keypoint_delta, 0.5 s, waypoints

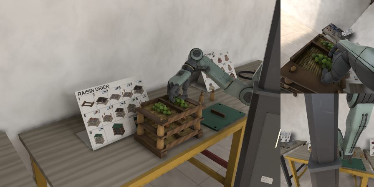R 202 587 1217, -6 98 -16, -77 -15 -62, 34, tips 19 20 134, 21 93 135, 8 52 87, -13 49 77. Base. Camera 782, 0 41 91, 100 -1 0

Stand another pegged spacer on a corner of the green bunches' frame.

R456449543502501502490504520t502500499i500500500m500500502r500500502 B500500500
